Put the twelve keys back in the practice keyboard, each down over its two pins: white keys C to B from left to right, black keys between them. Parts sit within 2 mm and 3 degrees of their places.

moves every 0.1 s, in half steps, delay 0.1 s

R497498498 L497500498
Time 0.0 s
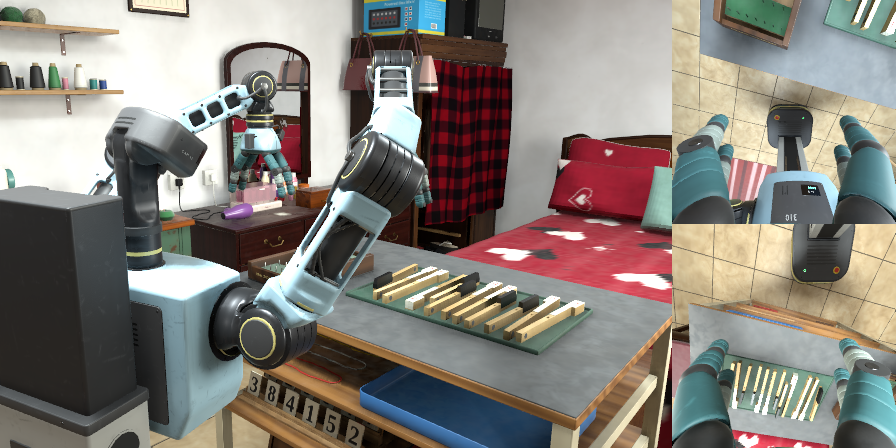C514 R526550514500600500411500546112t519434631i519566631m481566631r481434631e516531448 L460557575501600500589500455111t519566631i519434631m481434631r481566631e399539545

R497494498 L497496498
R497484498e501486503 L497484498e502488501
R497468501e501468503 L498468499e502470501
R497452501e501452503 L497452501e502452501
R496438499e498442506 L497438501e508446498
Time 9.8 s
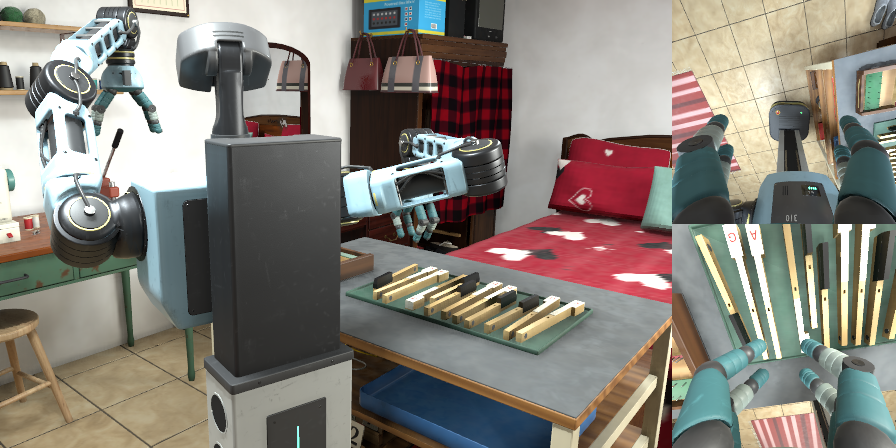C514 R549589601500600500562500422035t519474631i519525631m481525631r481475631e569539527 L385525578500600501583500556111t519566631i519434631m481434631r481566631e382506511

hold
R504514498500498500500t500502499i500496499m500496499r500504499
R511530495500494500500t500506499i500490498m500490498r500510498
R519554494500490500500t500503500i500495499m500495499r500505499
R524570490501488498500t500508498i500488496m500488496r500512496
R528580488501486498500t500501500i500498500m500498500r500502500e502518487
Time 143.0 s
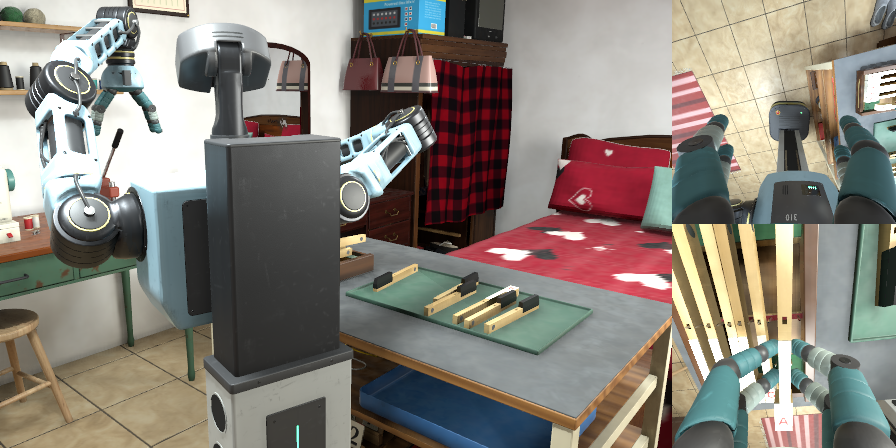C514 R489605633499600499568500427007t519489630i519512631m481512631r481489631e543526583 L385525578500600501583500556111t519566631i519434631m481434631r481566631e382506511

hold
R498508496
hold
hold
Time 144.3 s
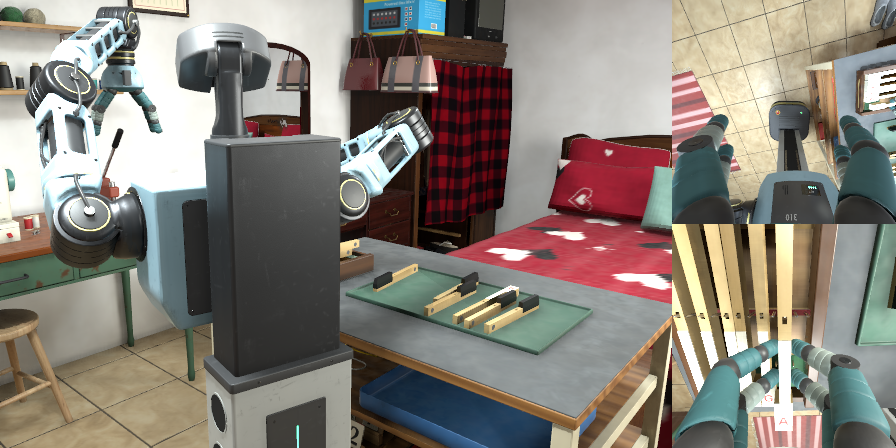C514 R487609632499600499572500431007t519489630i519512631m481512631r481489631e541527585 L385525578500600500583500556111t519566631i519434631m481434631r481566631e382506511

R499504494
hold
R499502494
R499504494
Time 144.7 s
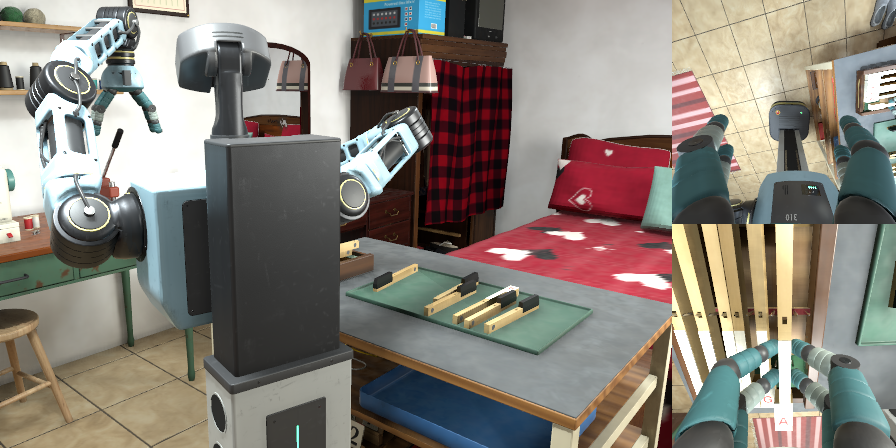C514 R487610632500600499572500431007t519489630i519512631m481512631r481489631e541527585 L385525578500600500583500556111t519566631i519434631m481434631r481566631e382506511

R499504494
R501504496
R501504496501498498500
R499506497
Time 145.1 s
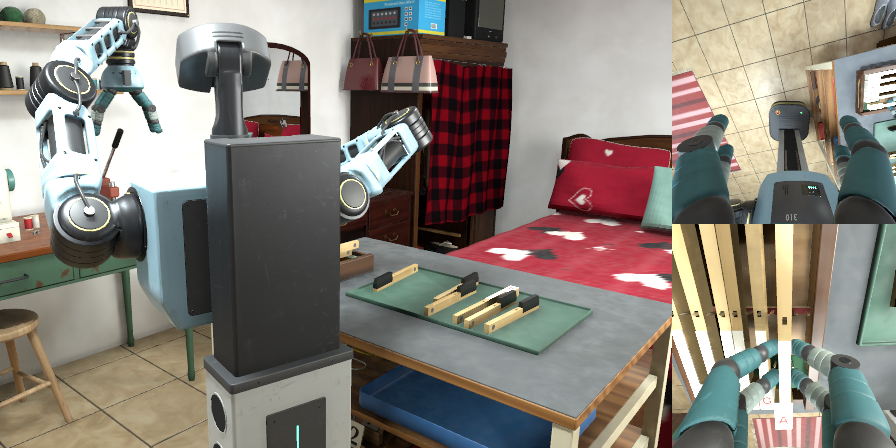C514 R487610632500600500572500430006t519489630i519512630m481512631r481489631e541527585 L385525578500600501583500556111t519566631i519434631m481434631r481566631e382506511

R499508497501500498500
R499508497503500499500
R501498498500500500500
R501496498500500500500
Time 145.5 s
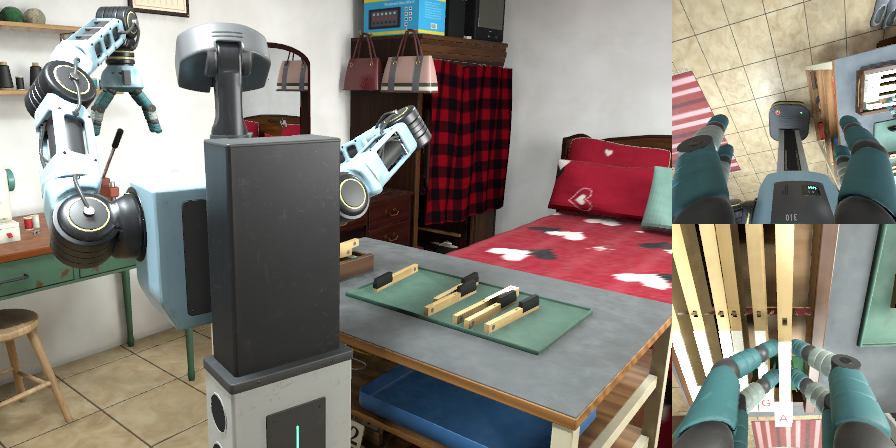C514 R487611631501600501572500431006t519490630i519512630m481512631r481489631e540526585 L385525578500600501583500556111t519566631i519434631m481434631r481566631e382506511

R501496498
hold
hold
hold
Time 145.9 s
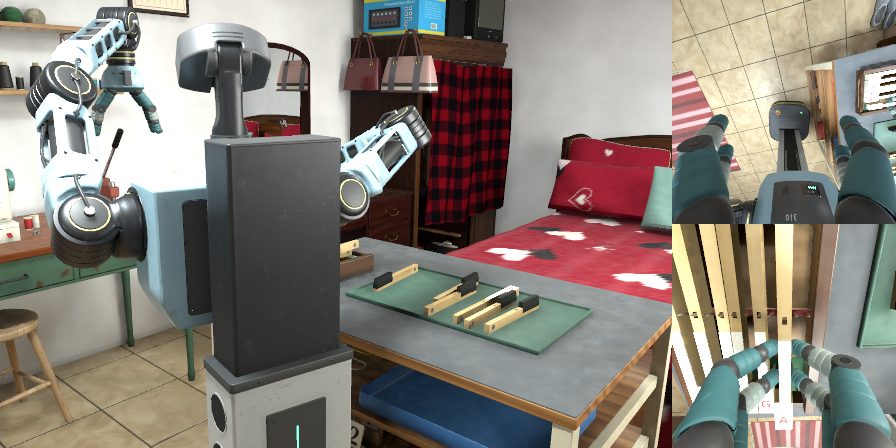C514 R487611632501600501572499431007t519489630i519512630m481512631r481489631e540526585 L385525579500600500583500556111t519566631i519434631m481434631r481566631e382506511

hold
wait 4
R501496498
R500494500
R500492500
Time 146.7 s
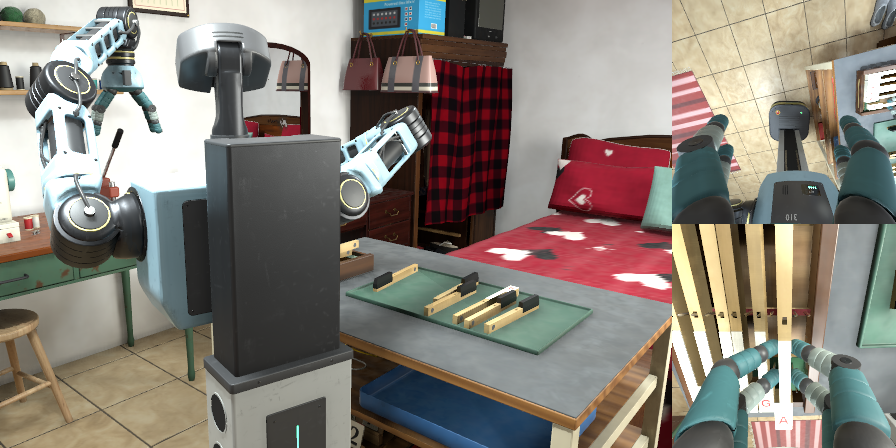C514 R487611632501600501572500431007t519489630i519512630m481512631r481489631e541526585 L385525578500600500583500556111t519566631i519434631m481434631r481566631e382506511

R500494500499502502500
R501494498
hold
hold
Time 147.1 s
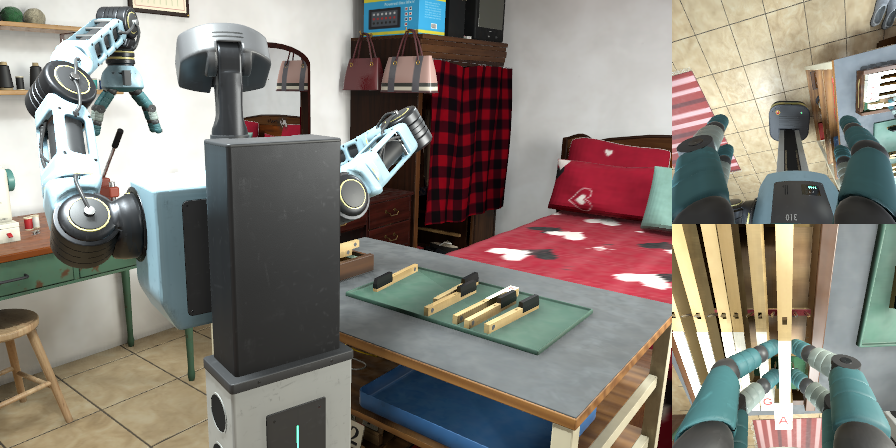C514 R487610632500600500572500430007t519489630i519512630m481512631r481489631e541526585 L385525578500600501583500556111t519566631i519434631m481434631r481566631e382506511

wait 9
R498498499
R498500499
hold
hold
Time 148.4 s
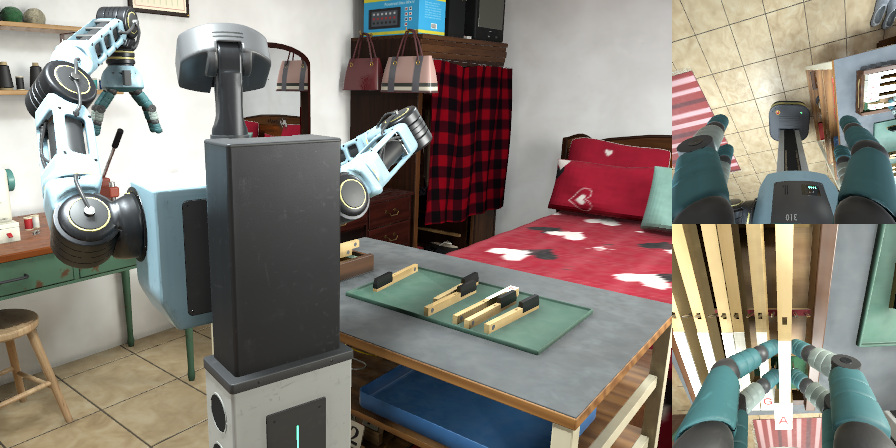C514 R487610632500600500572500430007t519489630i519512630m481512631r481489631e541526585 L385525578500600501583500556111t519566631i519434631m481434631r481566631e382506511

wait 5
R498498496
hold
hold
hold
hold
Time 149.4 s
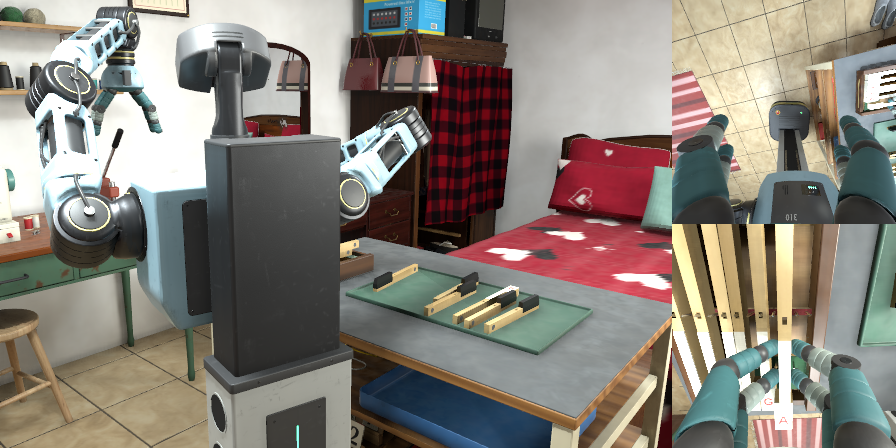C514 R487610632500600500572500430007t519489630i519512630m481512631r481489631e540526585 L385525578500600500583500556111t519566631i519434631m481434631r481566631e382506511

hold
R499500497t500511496i500482492m500481491
hold
R499502497500498500500
R499502497
R499502497
R499502497
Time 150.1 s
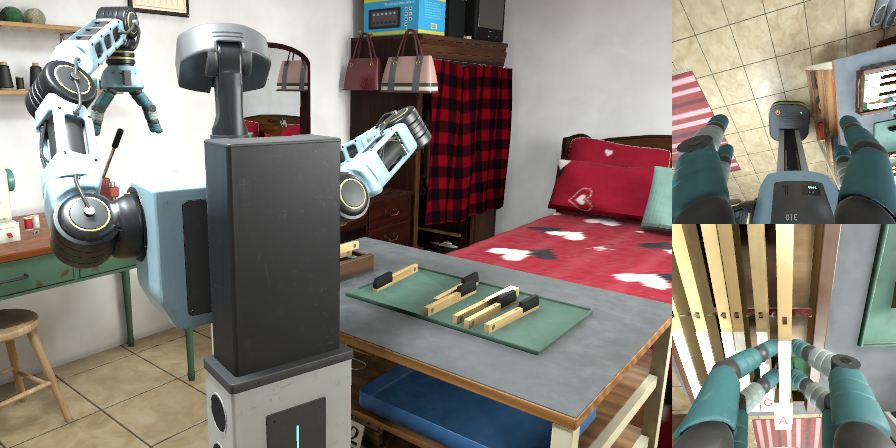C514 R487611632500600500572500431007t519489630i519513630m481512631r481489631e540527586 L385525578500600501583500556111t519566631i519434631m481434631r481566631e382506511

R499504497
R499504497
R499504497
R499504497
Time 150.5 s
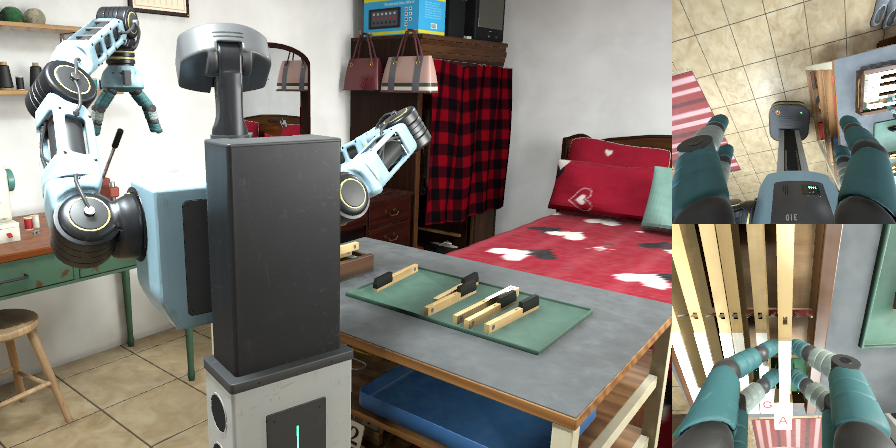C514 R487612632500600500572499431007t519490630i519513630m481512631r481489631e540527586 L385525578500600501583500556111t519566631i519434631m481434631r481566631e382506511

R501504498503500499500
R501506498
R501506498503502499500
R499506497501502498500
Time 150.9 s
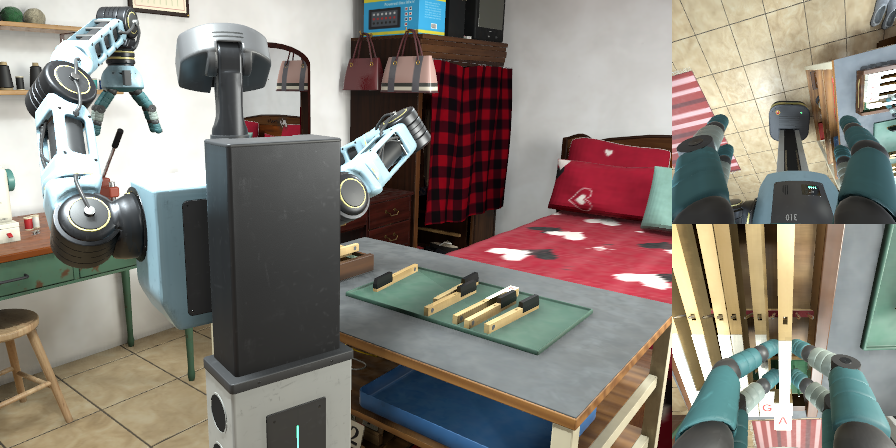C514 R487613632500600500572500431007t519490630i519513630m481512631r481489631e540527586 L385525578500600501583500556111t519566631i519434631m481434631r481566631e382506511

R498504499
R498502499501500498500
hold
hold
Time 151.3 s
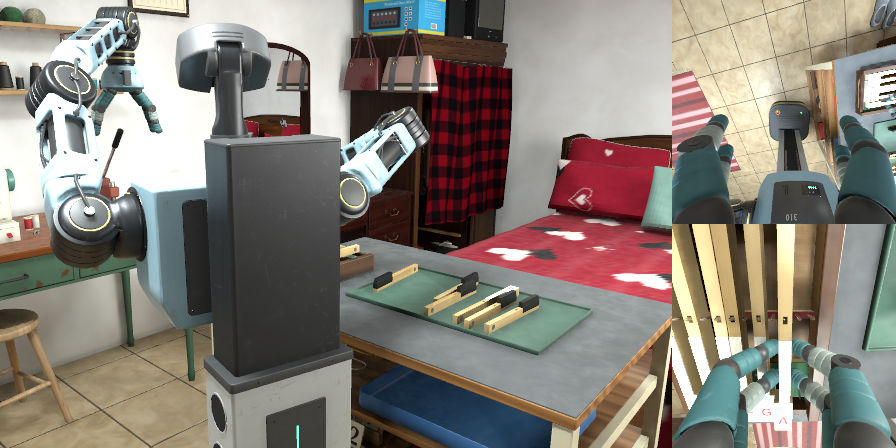C514 R487614632501600501572500430007t519490630i519513630m481512631r481489631e539527586 L385525578500600501583500556111t519566631i519434631m481434631r481566631e382506511

hold
hold
R499498497
hold
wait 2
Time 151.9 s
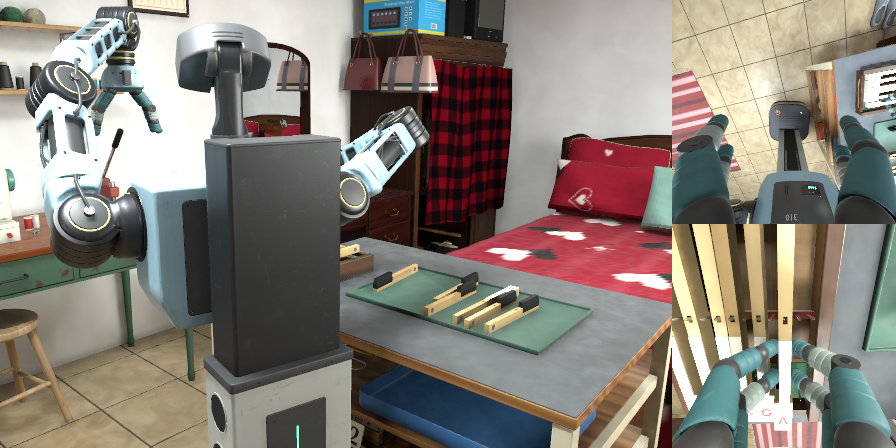C514 R487614632501600501572500430007t519490630i519513630m481512631r481489631e539527586 L385525578500600500583500556111t519566631i519434631m481434631r481566631e382506511

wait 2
R499500497
hold
R501500496
hold
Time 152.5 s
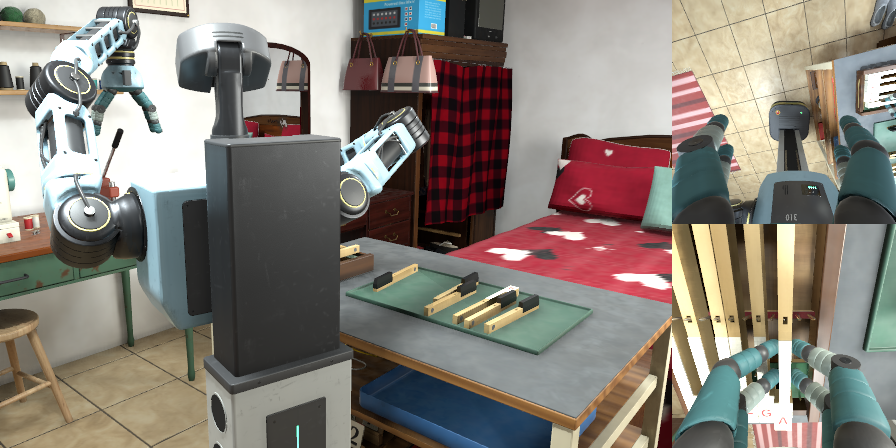C514 R487614632501600501572500430007t519490630i519513630m481512631r481489631e539527586 L385525578500600501583500556111t519566631i519434631m481434631r481566631e382506511

R501500496501500498500
hold
R499500497
hold
hold
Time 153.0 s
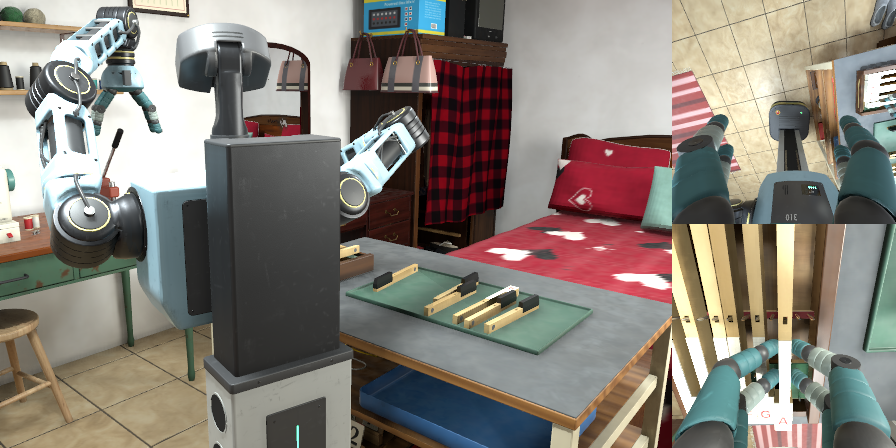C514 R487615632502600501572500430007t519490630i519513630m481512631r481489631e539527587 L385525578500600501583500556111t519566631i519434631m481434631r481566631e382506511

hold
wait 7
R499500497t500506497i500490496m500490496r500509496
Rt500499500i500499500m500499500r500499500
Rt500498500i500502500m500502500r500498500
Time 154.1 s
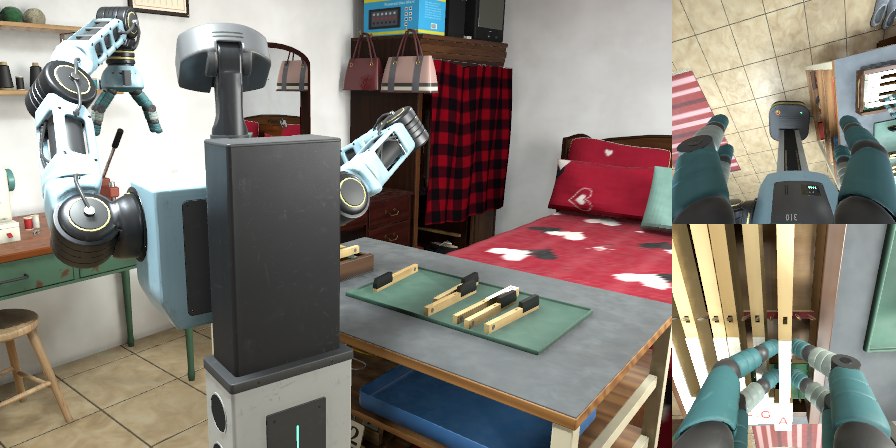C514 R487615632502600501572500430008t519489631i519513631m481513631r481489631e539527587 L385525578500600501583500556111t519566631i519434631m481434631r481566631e382506511

Rt500497500i500503500m500503500r500497500
Rt500498500
hold
Ri500499500
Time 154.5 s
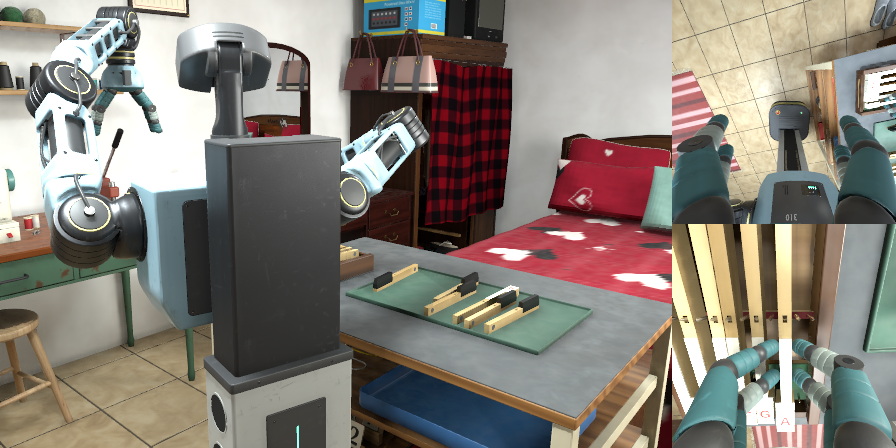C514 R487615632502600501572500430012t519488630i519516631m481516631r481488630e539527587 L385525578500600501583500556111t519566631i519434631m481434631r481566631e382506511

Rt500497501r500497501
R499494497t500494501i500501500m500502500r500493501
R499490497
R498486496t500494501m500501500r500492501
R497480498499500502500t500495501
R498478499
